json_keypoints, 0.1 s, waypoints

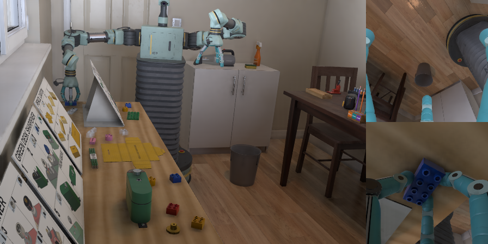R 454 -510 19, 0 0 -100, -98 -22 1, 36, tips 0 -28 147, 21 13 146, -21 13 146. L 527 269 305, 0 0 -100, 0 -100 0, 142, tips 0 82 147, 71 -41 147, -71 -41 147. Base. Camera 2658 -70 598, -95 9 -29, 7 99 7
{"right": {"points": [454.2, -509.8, 138.8, 481.0, -504.1, 18.7, 426.4, -516.3, 19.0], "thumb": [0.0, -28.5, 146.6], "index": [21.0, 13.2, 146.4], "middle": [-20.8, 13.3, 146.3]}, "left": {"points": [527.4, 269.1, 425.0, 527.2, 188.2, 304.9, 527.1, 350.3, 305.1], "thumb": [0.0, 82.0, 146.6], "index": [71.1, -41.1, 146.5], "middle": [-71.1, -41.1, 146.5]}, "base": [0.0, 0.0, 0.000]}

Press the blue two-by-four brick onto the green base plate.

{"right": {"points": [454.2, -509.9, 143.6, 473.5, -505.8, 23.5, 433.9, -514.7, 23.7], "thumb": [0.0, -22.0, 144.7], "index": [21.3, 8.8, 145.6], "middle": [-21.2, 8.9, 145.6]}, "left": {"points": [527.0, 269.4, 425.1, 527.0, 188.3, 305.1, 526.9, 350.4, 305.1]}, "base": [0.0, 0.1, 0.000]}
